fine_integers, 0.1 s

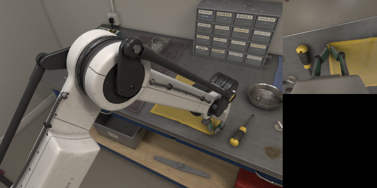R 704 -247 920, 0 0 -100, 3 100 0, 4. Camera 136 -323 1671, 58 43 -69, 50 -86 -11
70410,-24670,91983,-498,-31369,-19,417

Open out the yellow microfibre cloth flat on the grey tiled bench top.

70410,-24670,92133,-499,-31413,-8,1852
